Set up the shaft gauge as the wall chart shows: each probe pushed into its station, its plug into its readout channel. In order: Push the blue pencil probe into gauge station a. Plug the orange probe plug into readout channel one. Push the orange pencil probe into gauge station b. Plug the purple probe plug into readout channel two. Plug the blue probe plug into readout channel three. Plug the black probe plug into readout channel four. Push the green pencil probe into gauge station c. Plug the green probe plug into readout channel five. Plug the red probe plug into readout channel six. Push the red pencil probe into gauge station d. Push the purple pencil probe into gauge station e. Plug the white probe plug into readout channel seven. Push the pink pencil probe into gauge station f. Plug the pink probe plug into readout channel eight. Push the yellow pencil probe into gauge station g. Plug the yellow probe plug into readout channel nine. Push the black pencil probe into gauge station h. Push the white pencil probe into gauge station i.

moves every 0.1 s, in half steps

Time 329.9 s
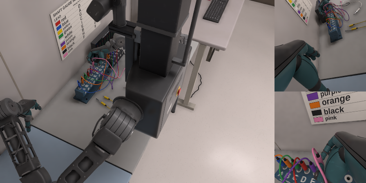C549 R442753517470570435410500543002t517534606i518558608m507545562r490543556e568731548 L392731406500600500491500400096t515512623i521394624m504394625r487393622e435724319

R499500502
R500504504498500499500
R500504504
R499504502
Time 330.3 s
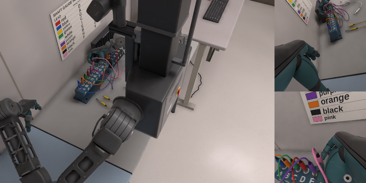C549 R442754517470569434410501543002t517534606i518558608m507545562r490543556e569731548 L392731406500600500491500400096t515512623i521394624m504394625r487393622e435724319

R500506500
R500506500
R500506500
R500506500
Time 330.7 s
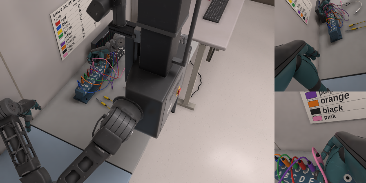C549 R441755517470569434410501543002t518534606i518558608m507545562r490543556e569732547 L392731406500600500491500400096t515512623i521394624m504394625r487393622e435724319

R501508498t501510495i502491495
R501500498t501512494i503488493
hold
hold
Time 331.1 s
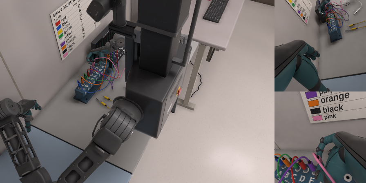C549 R442755517470569434410501543000t516535605i527555607m507545562r490543556e568732547 L392731406500600500491500400096t515512623i521394624m504394625r487393622e435724319

Ri494491495
hold
hold
Rt503508497i501491495r500501499
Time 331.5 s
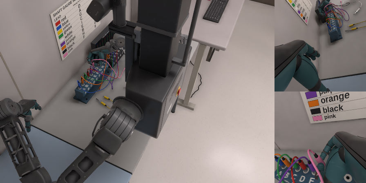C549 R442755517470569434410501543001t516535606i518558609m507545562r490543556e568732547 L392731406500600500491500400096t515512623i521394624m504394625r487393622e435724319

hold
hold
hold
hold
R502496501
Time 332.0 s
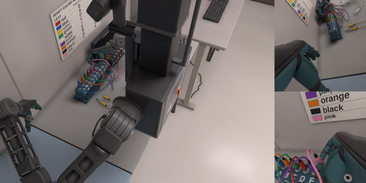C549 R442755517470569434410501543002t517535607i519557609m507545562r490544555e568732547 L392731406500600500491500400096t515512623i521394624m504394625r487393622e435724319

R502492501498500499500
R500496500489500500500
R500500500480500503500
R500502500473500502500
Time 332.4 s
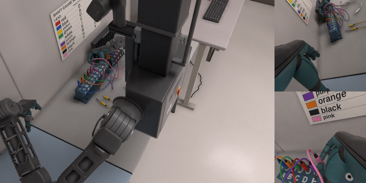C549 R442754517469562427410505542002t517534607i519557609m507545562r490544555e569732547 L392731406500600500491500400096t515512623i521394624m504394625r487393622e435724319

R500500500476500501500
R500500500485500500500
hold
R500504500
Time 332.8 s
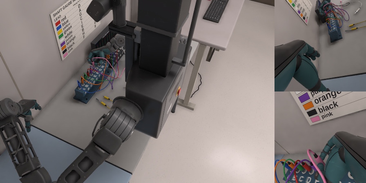C549 R442754517469554422410508542002t517535607i519557609m507545562r490544555e570734545 L392731406500600500491500400096t515512623i521394624m504394625r487393622e435724319

R500504500
R500504500
R500506500
R500506500
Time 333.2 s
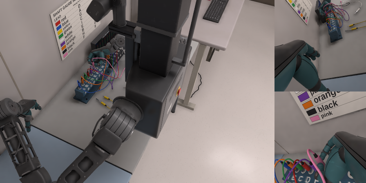C549 R442754517469554422410508542002t517534607i519557609m507545562r490544555e570735545 L392731406500600500491500400096t515512623i521394624m504394625r487393622e435724319

R501508498t501509495r500500501
R501500498t501512494i502489493
hold
hold
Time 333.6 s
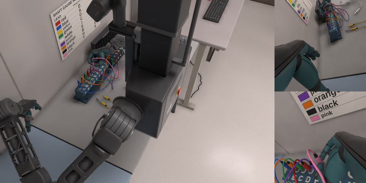C549 R442755517469554422410508542002t517535606i519557609m507545562r490544556e569735545 L392731406500600500491500400096t515512623i521394624m504394625r487393622e435724319

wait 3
R500498500t501508496i501492495r500500499
R500494500
R500492500499500504500
R502496501497500512500
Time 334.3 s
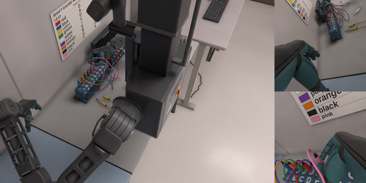C549 R442754517468554422409507542002t517534606i518557609m507545562r490544555e570735545 L392731406500600500491500400096t515512623i521394624m504394625r487393622e435724319

R502502501493500517500
R502502501492500520500
R501500498493500517500
hold
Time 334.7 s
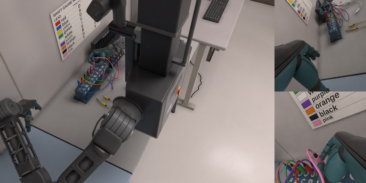C549 R442754517462546420409498542002t517534606i518557609m507545562r490544555e572740539 L392731406500600500491500400096t515512623i521394624m504394625r487393622e435724319

hold
R499502502
R500506500
R501506498
